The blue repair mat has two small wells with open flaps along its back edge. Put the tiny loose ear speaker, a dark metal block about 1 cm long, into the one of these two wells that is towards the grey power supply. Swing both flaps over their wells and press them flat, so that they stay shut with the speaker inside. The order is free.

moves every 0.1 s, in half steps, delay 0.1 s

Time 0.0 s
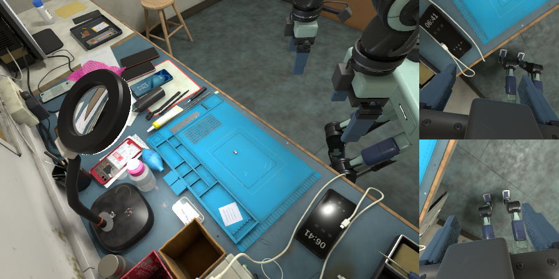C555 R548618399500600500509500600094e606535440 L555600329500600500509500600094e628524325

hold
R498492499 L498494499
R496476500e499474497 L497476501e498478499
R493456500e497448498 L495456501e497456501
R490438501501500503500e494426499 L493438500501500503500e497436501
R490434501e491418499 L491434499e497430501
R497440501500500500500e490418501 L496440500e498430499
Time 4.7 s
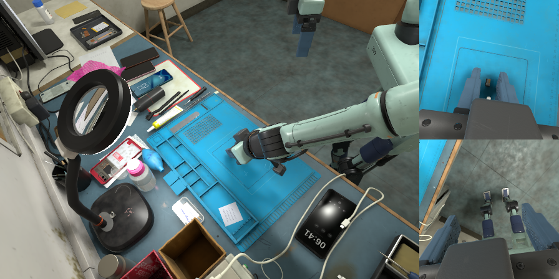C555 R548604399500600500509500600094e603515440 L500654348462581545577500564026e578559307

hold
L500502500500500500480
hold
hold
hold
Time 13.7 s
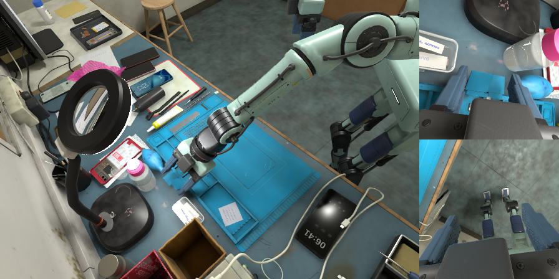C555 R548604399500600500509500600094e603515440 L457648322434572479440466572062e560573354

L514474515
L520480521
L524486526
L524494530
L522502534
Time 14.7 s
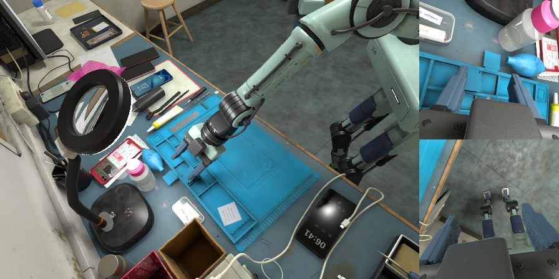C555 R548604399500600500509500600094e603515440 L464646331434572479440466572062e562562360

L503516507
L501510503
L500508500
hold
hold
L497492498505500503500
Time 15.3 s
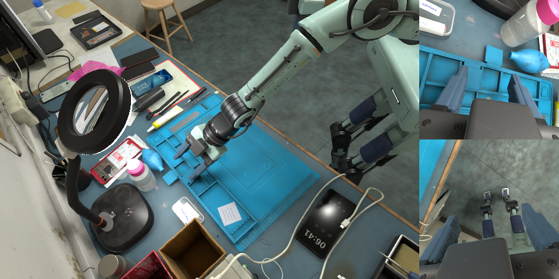C555 R548604399500600500509500600094e603515440 L464648332434572479440466572061e562563361

L489478496508500507500
L471470490514500511500
L455468485517500515500
L449480484519500516500
L454492484517500515500
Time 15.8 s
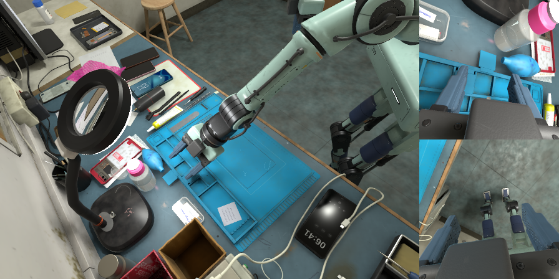C555 R548604399500600500509500600094e603515440 L461645331430570483442459570062e562562355

L468500488
hold
L492500498
hold
hold
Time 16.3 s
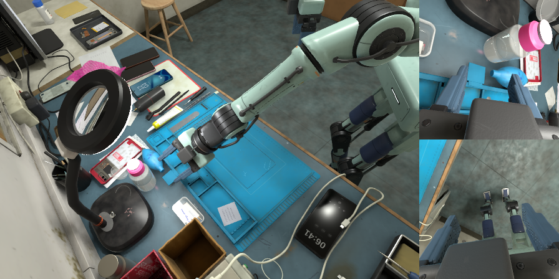C555 R548604399500600500509500600094e603515440 L455644329426566488444450567062e561566348

hold
L492508498
L484516495502502501500
L484524493
L486528492
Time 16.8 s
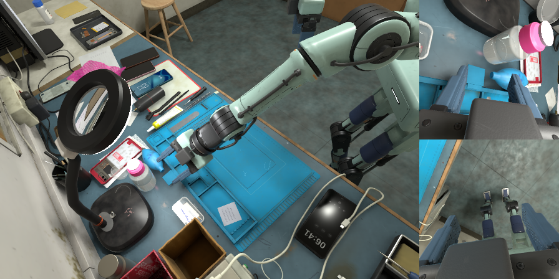C555 R548604399500600500509500600094e603515440 L453645329426566488445450567062e561568348

L490524497
L493522500
hold
L495508504
L495502504
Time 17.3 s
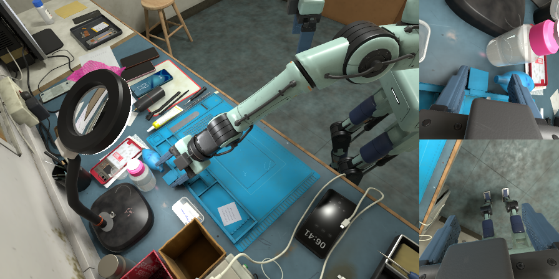C555 R548604399500600500509500600094e603515440 L452650328426566489445449567062e560575347

L495498504
L493492503
L496484500
L497478501
L499472502
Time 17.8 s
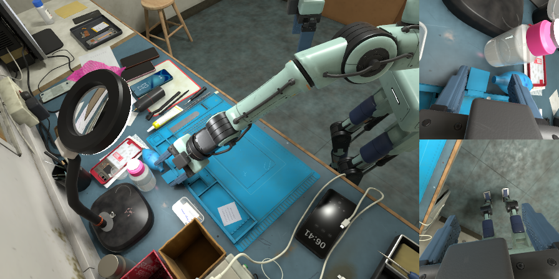C555 R548604399500600500509500600094e603515440 L451649329426566489445450567062e560576348

L503470507
L508470510
L514474515
L520478521
L524486526
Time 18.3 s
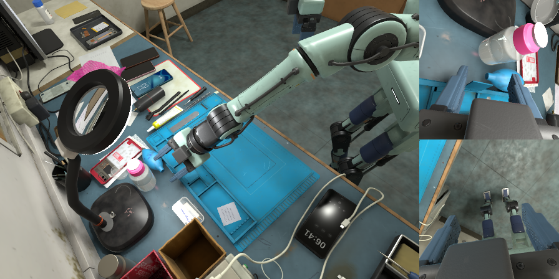C555 R548604399500600500509500600094e603515440 L452643330426566489445450567062e561570349

L525494531
L522504534
L520512533
L517520531
L514522527
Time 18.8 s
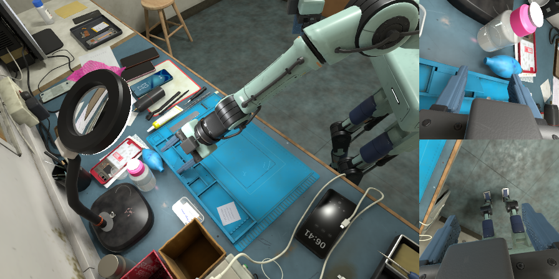C555 R548604399500600500509500600094e603515440 L457643336426566489445449567062e562562350

L508524521
L505522515
L503518507
hold
L500508500
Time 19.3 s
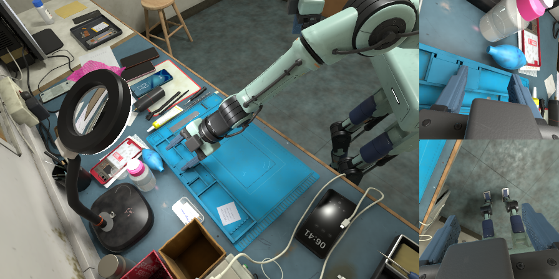C555 R548604399500600500509500600094e603515440 L458647339426566489445449567062e562563351

hold
hold
hold
L505476503
L514444508501500498533
L532410517
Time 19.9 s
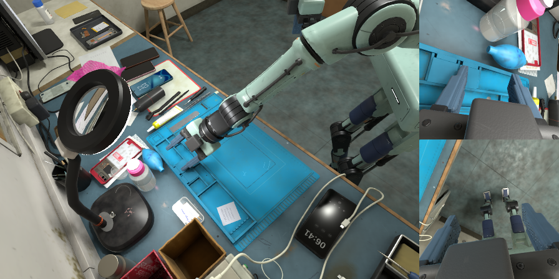C555 R548604399500600500509500600094e603515440 L459646340426566489445450567062e562563352

L550392525500500500500
L562400532
L565416532e552398510
L548444524e538432506
hold
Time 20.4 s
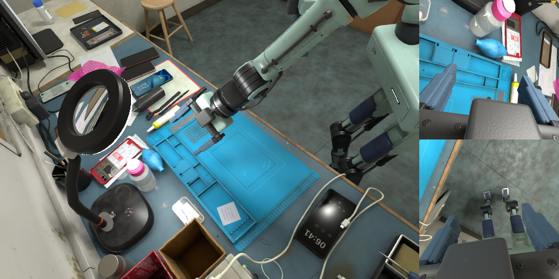C555 R548604399500600500509500600094e603515439 L469627345426566489446449567094e570543354

hold
hold
hold
hold
hold
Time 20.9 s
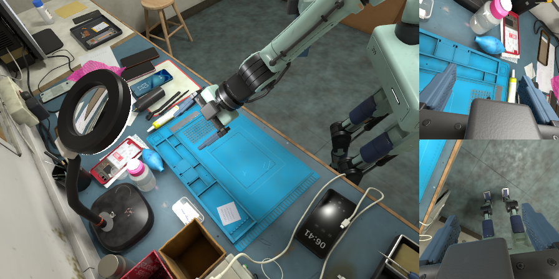C555 R548604399500600500509500600094e603515440 L471625346426566489445450567094e573538354

hold
hold
hold
hold
hold
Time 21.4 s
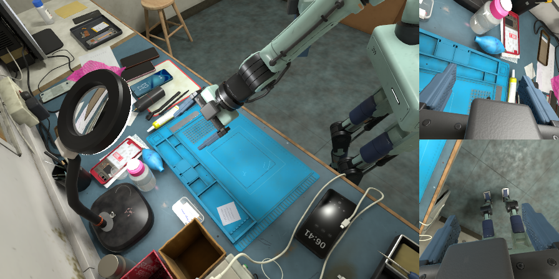C555 R548604399500600500509500600094e603515440 L471625346426566489445450567094e573538354

done
